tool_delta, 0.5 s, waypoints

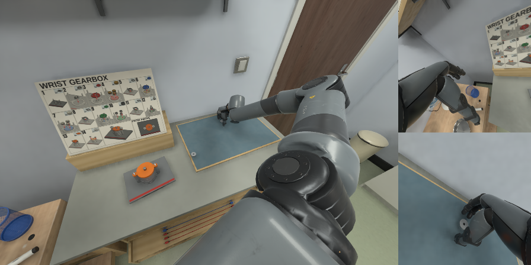R 147 575 684, 0 100 0, -23 0 97, 52, tips 16 12 124, 27 81 125, 6 80 124, -13 41 66. L -438 171 120, 0 100 0, 88 0 -47, 96, tips 17 13 122, 29 -106 123, 6 -107 125, -18 -107 121. Base. Head -38 45. Camera 603, 0 71 71, 100 0 0

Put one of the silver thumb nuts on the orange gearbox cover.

R499500503500500499490t501510499i500494499m500495499r500500498 L500500500500500500500 B500500500
